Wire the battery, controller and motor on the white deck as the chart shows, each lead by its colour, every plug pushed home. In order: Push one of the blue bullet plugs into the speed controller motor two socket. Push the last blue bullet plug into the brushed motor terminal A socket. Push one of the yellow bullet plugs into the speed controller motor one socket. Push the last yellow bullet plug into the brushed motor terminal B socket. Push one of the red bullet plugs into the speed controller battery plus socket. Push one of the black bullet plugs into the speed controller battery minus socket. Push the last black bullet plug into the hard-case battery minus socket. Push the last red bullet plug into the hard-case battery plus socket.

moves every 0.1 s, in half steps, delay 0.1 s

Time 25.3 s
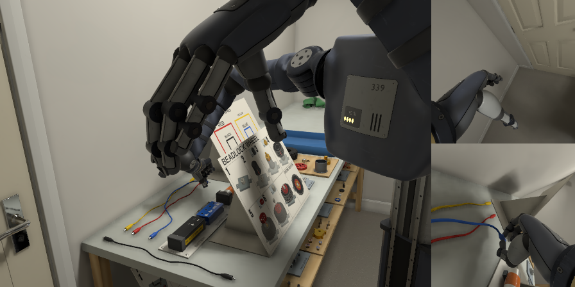C518 R488638561539590521506475597001t517535606i518558608m507545563r490542556l478542551e516542551 L503522326500600500589500545096t515512623i521394624m504394625r487393622l472396602e573534314

R495492476506536513500
R497492475506536513500
R497490475508536512500
R497490477508536512500
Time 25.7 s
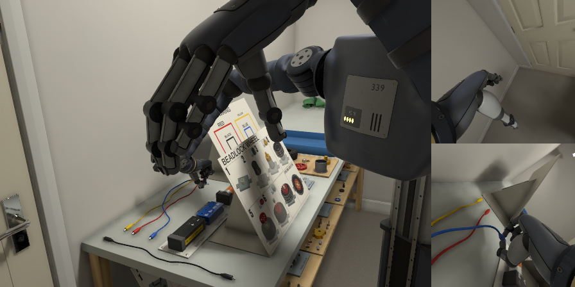C518 R487637556535592517530472591001t517535606i518558608m507545563r490542556l478542551e514543549 L503522326500600500589500545096t515512623i521394624m504394625r487393622l472396602e573534314

R499492476508536512500
R499494476508536512500
R497494477508536512500
R497492477508536512500
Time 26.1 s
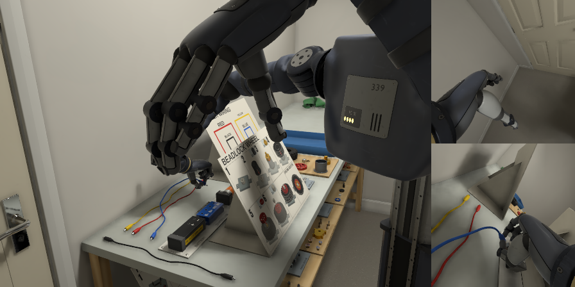C518 R487635550530594513559471575001t517535606i518558608m507545563r490542556l478542551e512545547 L503522326500600500589500545096t515512623i521394624m504394625r487393622l472396602e573534314

R497492477509536509500
R499492476507536510500
R500492478506536513500
R501492479504536513500
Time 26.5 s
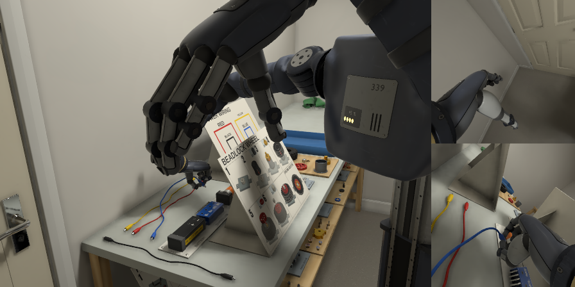C518 R486634546527596511577472558001t517535606i518558608m507545563r490542556l478542551e511546546 L503522326500600500589500545096t515512623i521394624m504394625r487393622l472396602e573534314

R501492479504536513500
R501492479504536513500
R503494479504536512500
R501494479503536510500
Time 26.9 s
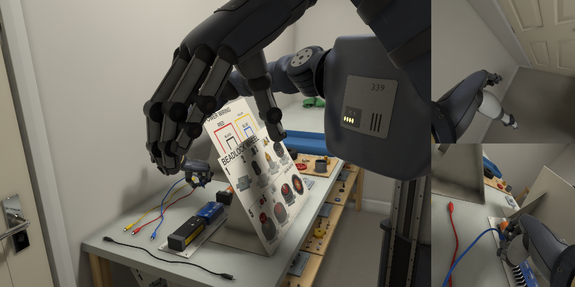C518 R486632541519598509592479534001t517535606i518558608m507545563r490542556l478542551e512544547 L503522326500600500589500545096t515512623i521394624m504394625r487393622l472396602e573534314

R502494481504536509500
R503494483504538507500
R503494483505538506500
R503492483506538504500
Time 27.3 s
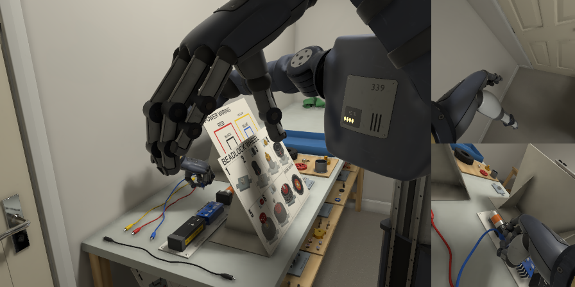C518 R486631537516598507598484507001t517535606i518558608m507545563r490542556l478542551e513543549 L503522326500600500589500545096t515512623i521394624m504394625r487393622l472396602e573534314

R500494482506538504500
R500494482505538502500
R503494483504538500500
R504494485504538500500t501506498i502491495
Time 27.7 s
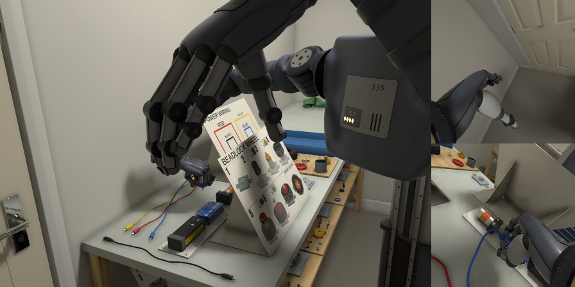C518 R486630533516598508597486478001t517535606i518558608m507545563r490542556l478542551e514542550 L503522326500600500589500545096t515512623i521394624m504394625r487393622l472396602e573534314

R502496486506538499500
R502496486507538496500
R502496486506538495500
R503496487505538493500
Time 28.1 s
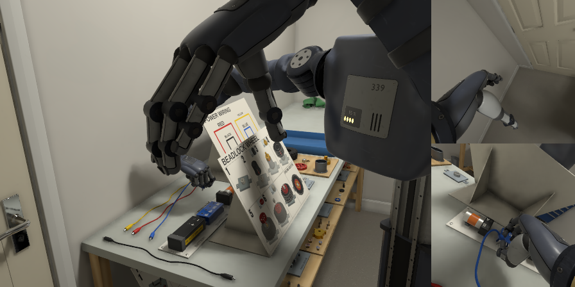C518 R487629530520598508586486451001t518535607i519557608m507545563r490542556l478542551e515541551 L503522326500600500589500545096t515512623i521394624m504394625r487393622l472396602e573534314

R503496487505538493500
R504496489505536491500
R504496489504536489500
R504498489505536488500e498496501
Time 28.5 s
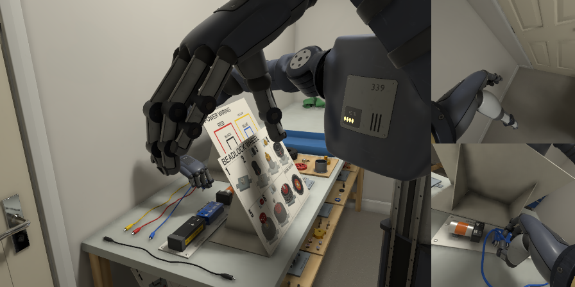C518 R488628527528596505569484429001t518535607i519557608m507545563r490542556l478542551e516541551 L503522326500600500589500545096t515512623i521394624m504394625r487393622l472396602e573534314

R502498490505536488500e498494501
R502498490505536487500
R505498493505536484500
R505498493505534484500
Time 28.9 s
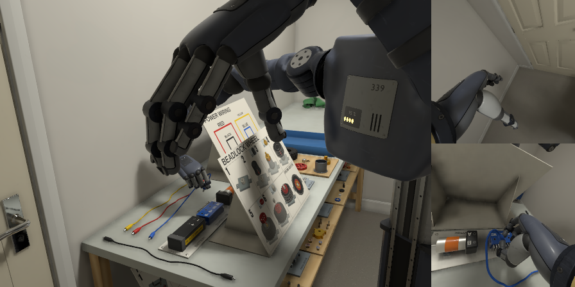C518 R489627525538592500545481413001t518535607i519557608m507545563r490542556l478542551e516540552 L503522326500600500589500545096t515512623i521394624m504394625r487393622l472396602e572534314

R504498494505534482500
R504500494502534481500
R504500494504532480500
R504500496504532480500
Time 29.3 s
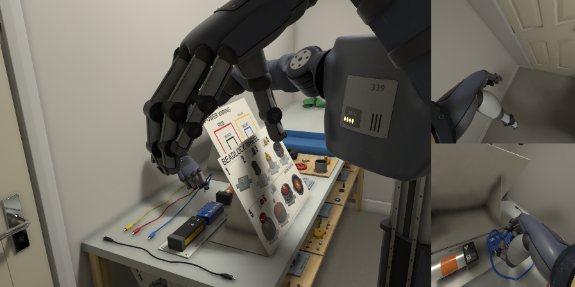C518 R490627523549587491519480404001t518535607i519557608m507545563r490542556l478542551e517541552 L503522326500600500589500545096t515512623i521394624m504394625r487393622l472396602e572534314

R506500495505534482500
R505500497505534482500
R505502497505534482500
R506502499505534482500
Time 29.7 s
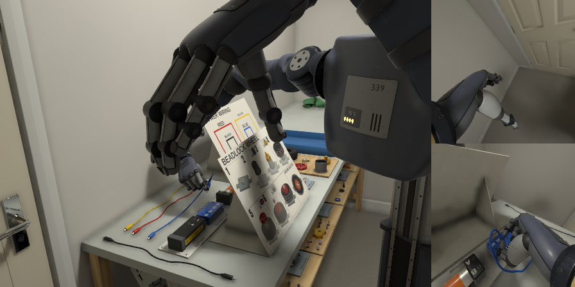C518 R491627522558579481492482402001t518535607i519557608m507545563r490543556l478542551e518541553 L503522326500600500589500545096t515512623i521394624m504394625r487393622l472396602e572534314

R508502498504532480500
R506504499503532479500
R506504499503532479500t501508496i501492496
R506506499501532479500
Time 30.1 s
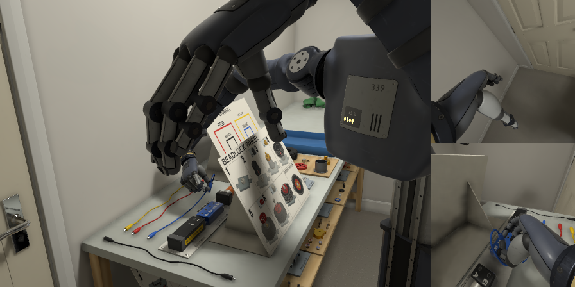C518 R493627521563571468466488407001t518535607i519557608m507545563r490542556l478542551e520541554 L503522326500600500589500545096t515512623i521394624m504394625r487393622l472396602e572534314

R509508500501532479500
R512520501501524484500
R512530501501514488500
R508530498501508493500
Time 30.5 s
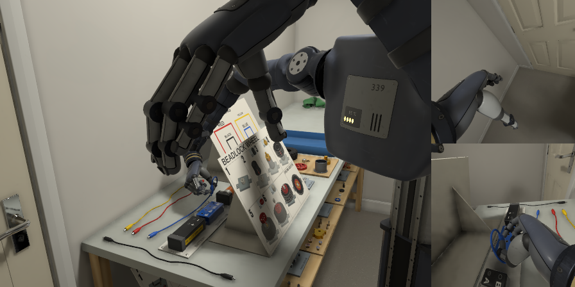C518 R495631521565562455446495416001t518535607i518557609m507545563r490542556l478542551e521543554 L504522326500600500589500545096t515512623i521394624m504394625r487393622l472396602e572534314

R502520499
R499510498
hold
hold
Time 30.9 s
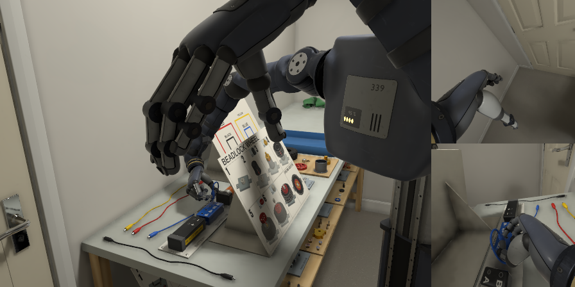C518 R495634520565561454445496417001t518535607i518557609m507545563r490542556l478542551e520545553 L503522326500600500589500545096t515512623i521394624m504394625r487393622l472396602e572534314

R504500503503500505500
R504502503504500509500
R504504503
R502506499
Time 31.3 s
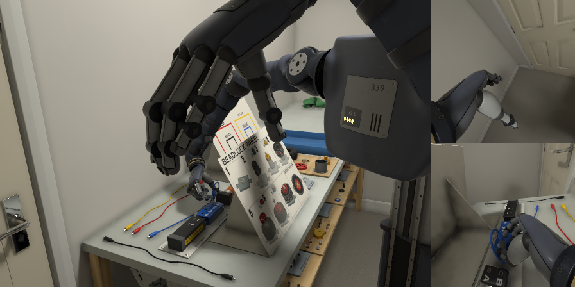C518 R496634521562564456445495416001t518535607i518557609m507545563r490542556l478542551e521543554 L503522326500600500589500545096t515512623i521394624m504394625r487393622l472396602e572534314

R500510500
R500510500
R500510500
R500508500
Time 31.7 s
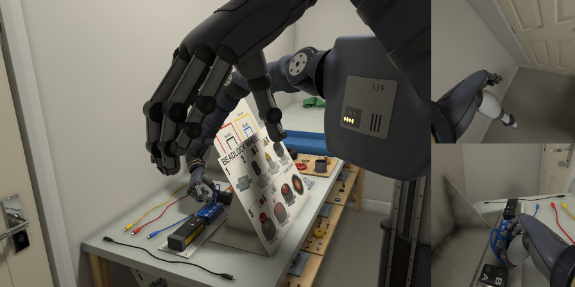C518 R496636521562564456445495416001t518535607i518557609m507545563r490543556l478542551e520545554 L503522326500600500589500545096t515512623i521394624m504394625r487393622l472396602e572534314

hold
Rt500510494i502490494
R500502500t500512493i502488493
Rt501514492i503487492
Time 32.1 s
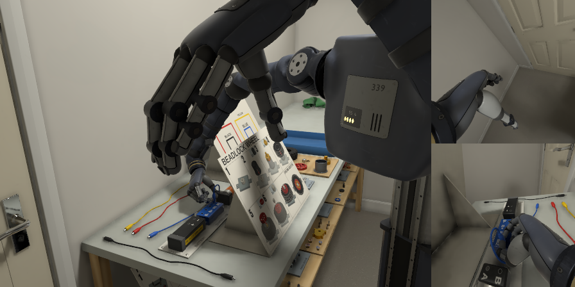C518 R496637521562565456445495416001t518535607i518557608m507545563r490543556l478542551e520546553 L504522326500600500589500545096t515512623i521394624m504394625r487393622l472396602e572534314

Rt501517490i503484490
R500506500t502521487i504481487
R500512500
R500516500i504480486
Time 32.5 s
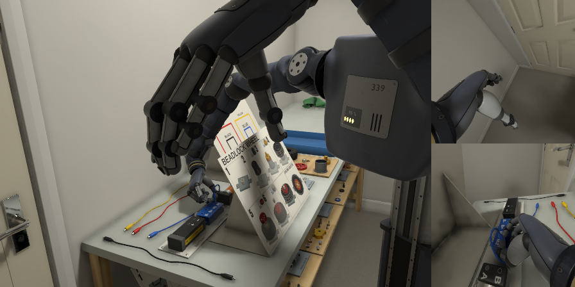C518 R496637521562565456445495417001t519535607i519557608m507545563r490543556l478542551e520546553 L504522326500600500589500545096t515512623i521394624m504394625r487393622l472396602e572534314

R500518500
R502520499
R502520499
R504518498
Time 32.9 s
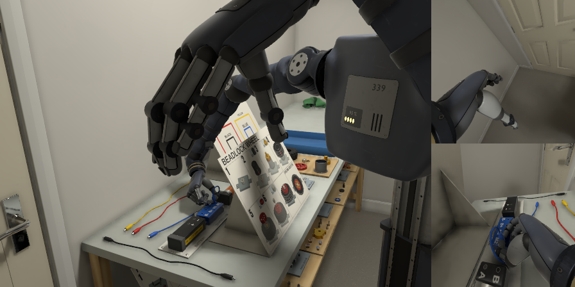C518 R495639521562565455445495417001t520535606i519557608m507545563r490543556l478542551e520548552 L504522325500600500589500545096t515512623i521394624m504394625r487393622l472396602e573534314

hold
hold
R504510498
R504504498
R504498498
